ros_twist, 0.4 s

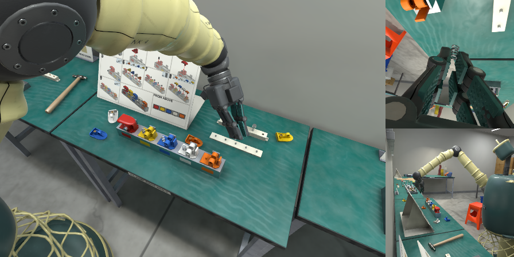R 756 -408 153, -15 -63 -76, 97 -25 1, 10. Base. Camera 377 -571 637, 48 42 -77, 67 -74 1

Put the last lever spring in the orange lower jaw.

twist: {linear: {x: -0.151, y: 0.094, z: -0.084}, angular: {x: -0.01, y: -0.01, z: 1.15}}
gripper: {position: 0.006}
cmd_vel: {linear: {x: 0.000, y: 0.000}, angular: {z: 0.000}}
